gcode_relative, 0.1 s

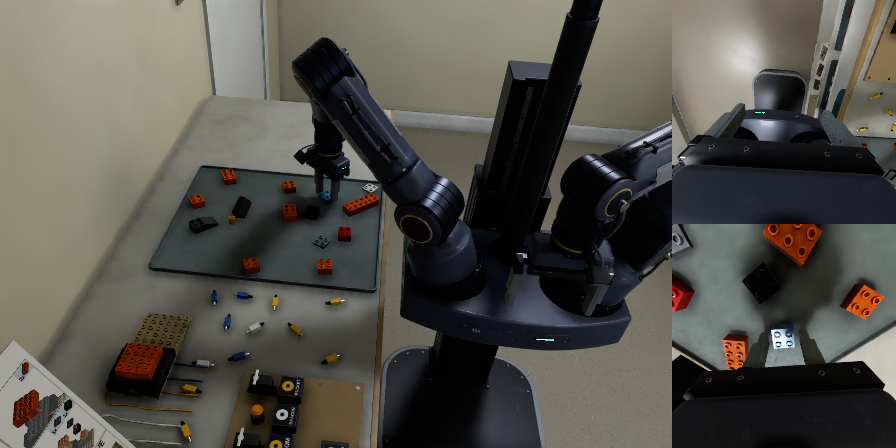R -230 -442 31, 0 0 -100, -60 -80 0, 44. L 307 -21 264, 0 0 -100, 0 -100 0, 110. Base. Camera 945 -304 906, -77 -7 -64, -12 99 4

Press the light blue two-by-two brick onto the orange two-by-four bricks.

T1 G91 G1 X0.1 Y-0.6 Z-1.1
